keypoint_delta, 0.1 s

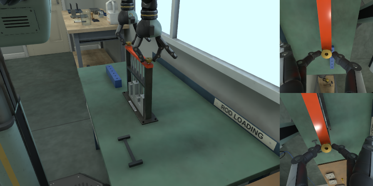R 32 273 755, 0 100 0, 99 0 16, 29, tips 0 -25 144, 23 101 130, 0 22 146, -23 99 132. L -57 273 989, 0 100 0, -97 0 -23, 28, tips 0 24 145, 23 -98 133, 0 -22 147, -23 -102 129. Base. Camera 570, 0 49 87, 100 1 0

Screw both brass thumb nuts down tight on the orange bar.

R500500500506499503492499497t500504500i500502499m500497500r500504497 L500500499516500506484500495t500496500i500495495m500501500r500500500 B500500500
